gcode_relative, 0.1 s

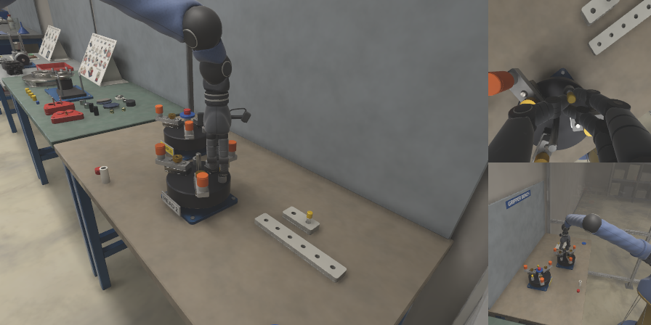R 499 -828 128, -6 -6 -100, -97 -21 7, 0, tips 0 -11 174, 15 15 177, -15 -1 173. Base. Camera -199 -1002 540, 87 13 -48, 18 -98 5

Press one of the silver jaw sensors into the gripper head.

G91 G1 X0.0 Y0.0 Z-2.7
